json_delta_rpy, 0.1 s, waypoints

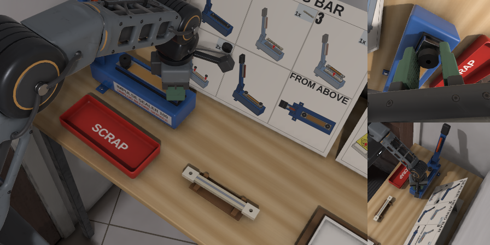R 562 22 94, 1 0 -100, -75 -67 -1, 31. Camera 107 -375 815, 45 37 -81, 65 -76 2

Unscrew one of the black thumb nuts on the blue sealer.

{"arm": {"position": {"x": 0.3, "y": -0.4, "z": -0.6}, "rotation": {"roll": 0.5, "pitch": 0.3, "yaw": -52.4}}}
